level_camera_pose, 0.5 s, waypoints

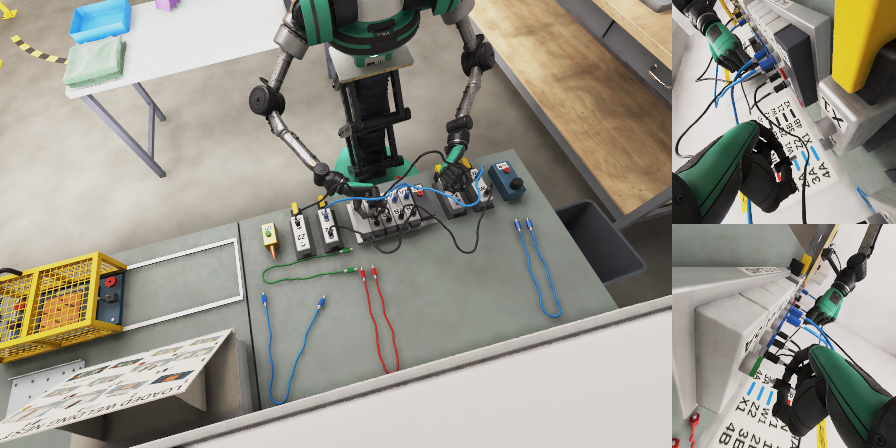R 46 881 467, 39 21 -90, 92 0 39, 2, tips 19 34 105, 19 58 108, 7 45 63, -10 43 56, -22 42 51. L 313 865 536, 43 20 -88, 90 0 44, 3, tips 19 -33 107, 19 -56 108, 6 -45 63, -10 -43 56, -22 -42 51. Base. Camera 992, -8 89 45, 100 9 0
R511720367539521410592500539002t500500500i500500500m500500500r500500500l500500500 L578716384543520412590500544003t500500500i500500500m500500500r500500500l500500500 B500500500

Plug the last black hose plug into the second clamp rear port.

R512723366537523410592500538000t500505498i501493495m500501499r500499500 L578716384543520412590500544000t501483492i504518486
